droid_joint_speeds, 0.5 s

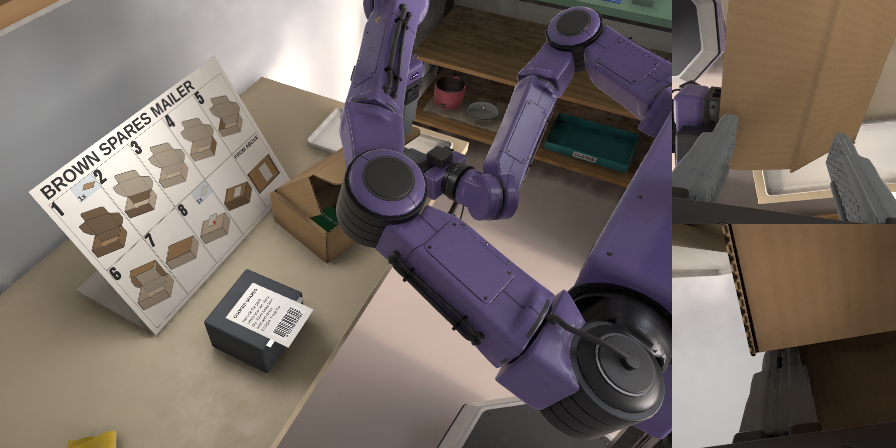R joints 97 32 58 129 -136 -127 163, 520 -113 109, 98 -15 -12, 15 99 -1, 2. L joints 106 2 96 64 -35 -126 10, 520 -59 225, 3 -1 -100, 99 -15 3, 70. Torso joints 657. Base. Camera 112 608 794, 42 -54 -73, -80 -60 -2

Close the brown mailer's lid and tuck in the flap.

[0.00, 0.00, 0.00, 0.00, 0.00, 0.00, 0.00, 1.00, -0.19, 0.17, 0.01, 0.43, -0.62, 0.38, -0.02, 0.26, -0.001, 0.000, 0.000, 0.000]
